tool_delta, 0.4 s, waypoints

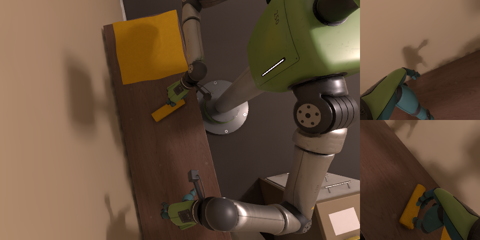R -18 817 179, -1 100 0, -84 -1 -55, 29, tips 15 25 124, 23 69 125, 6 70 125, -10 40 66, -21 39 59. L -7 611 -214, 0 100 0, 89 0 46, 96, tips 15 12 123, 23 -106 124, 6 -106 125, -10 -40 66, -21 -39 60. Camera 885, -1 100 10, 100 1 0

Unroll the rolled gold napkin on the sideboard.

R502502538500500501503t500498501i500502500m499501500r500500501l500500501 L500500500t500500500i500500500m500500500r500500500l500500500
